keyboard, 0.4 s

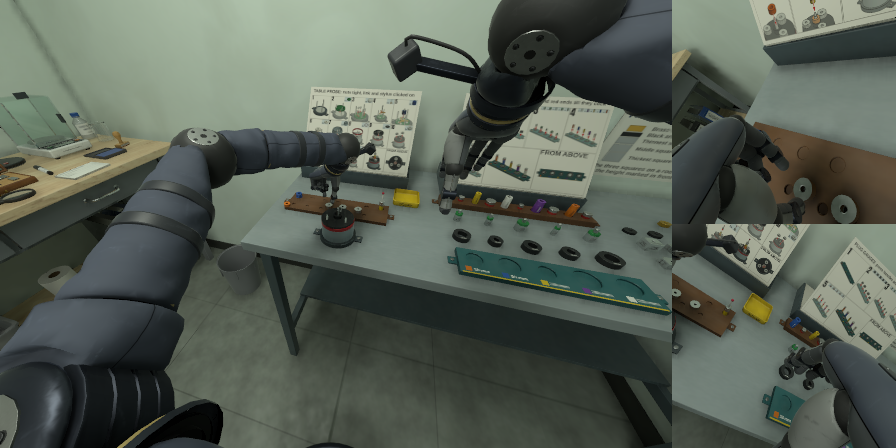R 179 180 321, 0 100 0, 37 0 93, 96, tips 15 -12 123, 21 106 124, 4 106 125, -13 107 122, -28 104 102. L -25 393 637, -1 100 0, 57 0 -82, 18, tips 15 -24 124, 15 -71 125, 7 -44 73, -10 -41 64, -22 -40 58. Camera 450, 0 62 78, 100 0 0

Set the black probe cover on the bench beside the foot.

L> d13 r57 s56 e14 ring 0 1 1 little 0 0 1
